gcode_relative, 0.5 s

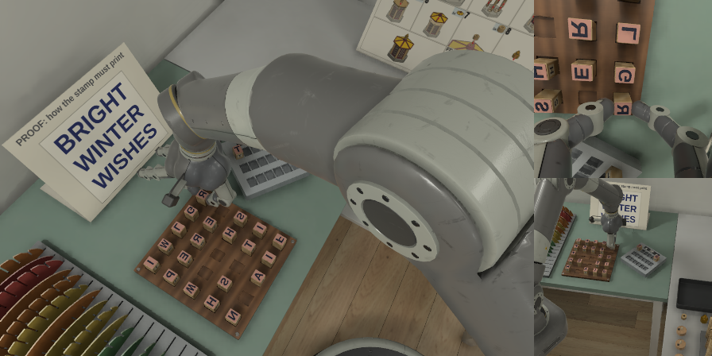R 675 164 35, 5 4 -100, 86 50 7, 19, tips 0 -23 176, 30 123 159, 0 20 178, -30 123 158. Camera 310 263 749, 40 -28 -87, -51 -86 5

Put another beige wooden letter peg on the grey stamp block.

G91 G1 X0.1 Y0.2 Z8.0 A0.0 B0.0 C0.0 S1.9
M100 (thumb) 0.0 9.1 -3.8
M100 (index) 0.0 -14.4 11.5
M100 (middle) 0.0 -12.7 -5.9
M100 (ring) 0.0 -13.6 10.8
